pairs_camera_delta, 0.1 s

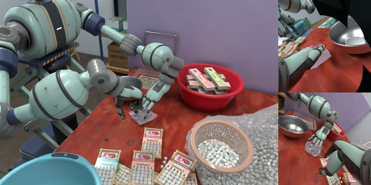R -32 71 738, 0 84 55, 82 -31 48, 23, tips 15 20 125, 15 73 125, 7 44 75, -10 40 66. L 60 72 932, 2 77 63, 72 -45 52, 29, tips 55 -104 75, 26 -144 97, 4 -153 102, -18 -145 97. Camera 575, 0 -83 -55

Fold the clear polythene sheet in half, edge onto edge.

R: thumb thumb_x=+0 thumb_y=+0 thumb_z=+0 index index_x=+0 index_y=+0 index_z=+0 middle middle_x=+0 middle_y=+0 middle_z=+0 ring ring_x=+0 ring_y=+0 ring_z=-1 | L: position x=+1 y=+4 z=+3 grip=-1 thumb thumb_x=+1 thumb_y=+1 thumb_z=+0 index index_x=+0 index_y=+0 index_z=+0 middle middle_x=+0 middle_y=+0 middle_z=+0 ring ring_x=+0 ring_y=+1 ring_z=+1
